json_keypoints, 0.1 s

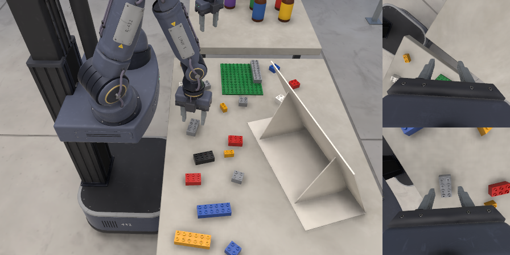R 313 -142 51, 0 0 -100, 97 -24 0, 55. L 366 335 122, 0 0 -100, 82 57 0, 55. Base. Camera 328 -894 851, -2 67 -75, 100 3 0
{"right": {"points": [313.2, -141.5, 170.8, 276.8, -133.0, 50.7, 350.1, -150.8, 50.9]}, "left": {"points": [366.0, 335.5, 242.4, 397.3, 356.7, 122.5, 335.4, 313.7, 122.4]}, "base": [0.0, 0.0, 0.000]}

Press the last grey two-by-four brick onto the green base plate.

{"right": {"points": [312.6, -142.8, 155.0, 278.3, -134.1, 35.0, 346.7, -150.6, 34.9]}, "left": {"points": [366.0, 335.3, 242.5, 397.2, 356.6, 122.5, 335.3, 313.6, 122.5]}, "base": [0.1, 0.0, 0.000]}
